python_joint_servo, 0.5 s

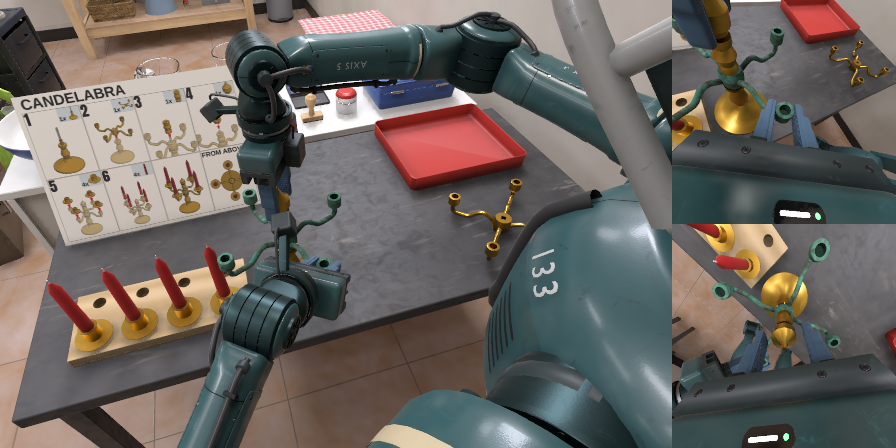R joints 97 5 -86 72 -85 96 -147, 491 32 222, 0 0 -100, 56 -83 0, 49. L joints 31 46 -43 135 57 -59 5, 385 41 162, 38 -72 -57, -88 -47 0, 23. Torso joints 380. Base. Camera 91 284 635, 52 -48 -71, -70 -72 -3
right.servo_j([1.693, 0.088, -1.503, 1.258, -1.479, 1.676, -2.560])
right.gripper.move(0.049)
left.servo_j([0.548, 0.800, -0.749, 2.363, 0.988, -1.024, 0.093])
left.gripper.move(0.023)
torso.move(0.380)
base.move(0.000, 0.000, 0.000)

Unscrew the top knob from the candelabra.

right.servo_j([1.700, 0.095, -1.514, 1.267, -1.471, 1.662, -2.009])
left.gripper.move(0.000)
